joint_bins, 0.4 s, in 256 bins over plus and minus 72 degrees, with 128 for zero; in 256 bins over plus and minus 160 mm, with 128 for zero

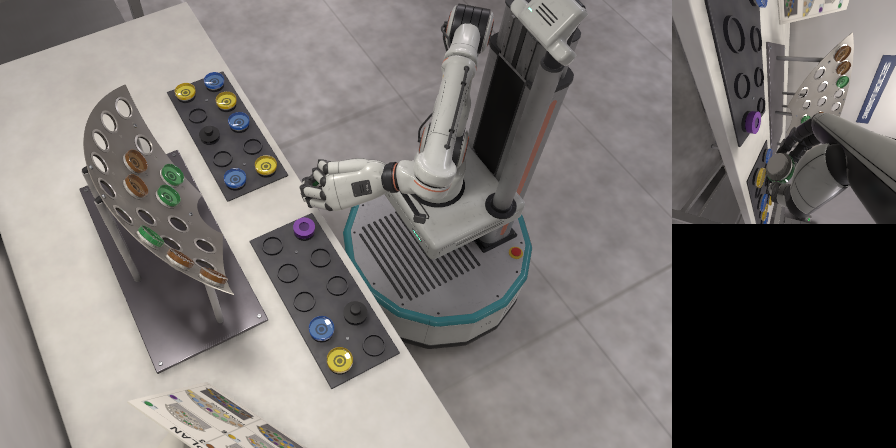R joints -46 -17 118 -100 101 4, 464 56 955, 12 -83 -54, 99 8 10, 32, tips 21 39 176, 34 105 179, 8 80 172, -14 61 79, -31 59 72. Torso joints 203. Base. Camera 887 903 2254, -26 -47 -84, -88 48 0

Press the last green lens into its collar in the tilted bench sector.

154 128 132 137 76 129 32 128 128 128 128 129 128 128 129 128 128 128 128 128 128 128 128 128 128 128
